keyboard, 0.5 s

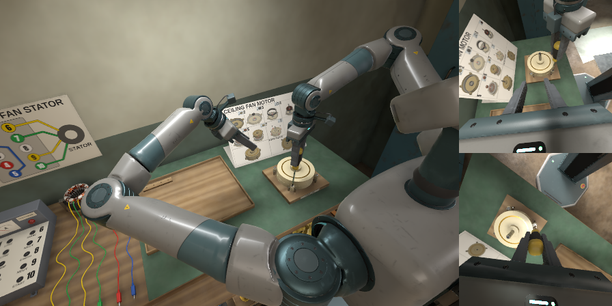R 211 577 633, -1 100 -1, -64 -1 -77, 29. L 33 498 659, 59 76 28, 43 0 -90, 46. Base. Camera 775, -5 63 77, 100 8 0

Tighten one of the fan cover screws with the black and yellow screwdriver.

R> a1 e58 x29
